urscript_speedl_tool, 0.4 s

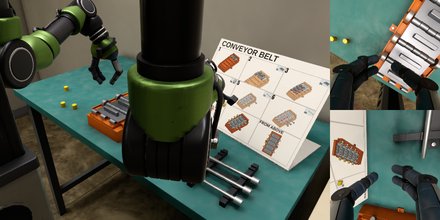R 144 442 712, 16 97 21, -64 26 -73, 24, tips 0 -21 145, 12 20 147, -12 20 147. L -203 383 883, -7 99 14, 96 10 -26, 21, tips 0 20 145, 12 -19 146, -12 -19 146. Base. Camera 1379, 0 50 87, 100 0 0

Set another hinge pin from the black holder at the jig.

speedl(in_tool([0.199, 0.112, -0.016, -0.18, 0.02, 0.03]), a=5) # right
rq_move(210) # right
set_thumb([0.000, 0.004, 0.001]) # right
set_index([0.000, 0.000, 0.000]) # right
set_middle([0.000, -0.003, 0.000]) # right
speedl(in_tool([0.000, 0.001, 0.000, 0.00, 0.00, 0.00]), a=5) # left
rq_move(212) # left
set_thumb([0.000, 0.000, 0.000]) # left
set_index([0.000, 0.000, 0.000]) # left
set_middle([0.000, 0.000, 0.000]) # left
set_base([0.000, 0.000, 0.000])
